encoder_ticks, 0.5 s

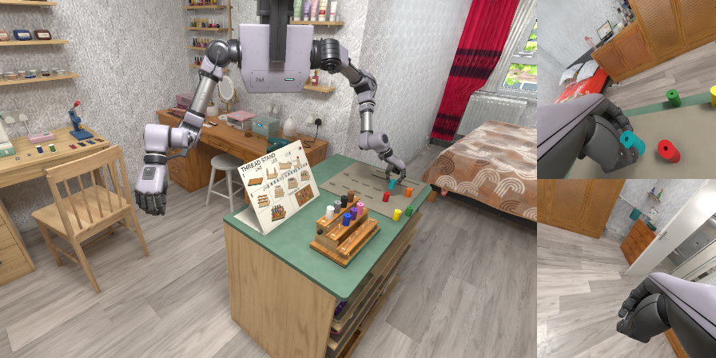R joints 11 25 104 18 -78 14, 530 -409 1007, 0 0 -100, 99 -14 0, 3, tips 15 37 125, 21 56 125, 5 55 125, -12 57 122, -30 57 109. L joints -55 50 102 -11 -52 118, 163 584 843, 0 0 -100, -34 -94 0, 22, tips 15 -28 124, 22 -65 125, 5 -64 125, -12 -41 59, -27 -38 53. Torso joints 733. Base. Camera 1251 -177 1510, -86 11 -49, 12 99 2
2171,2333,3234,2257,1162,2202,3,15,37,125,21,56,125,5,55,125,-12,57,122,-30,57,109,1422,2614,3211,1926,1459,3396,22,15,-28,124,22,-65,125,5,-64,125,-12,-41,59,-27,-38,53,733,0,0,2048

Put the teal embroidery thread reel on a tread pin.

2171,2333,3234,2256,1163,2202,4,14,38,124,21,56,125,5,56,125,-12,57,122,-30,57,109,1426,2618,3227,1930,1451,3373,6,15,-38,122,22,-62,125,5,-60,124,-12,-42,59,-27,-39,53,733,0,0,2048
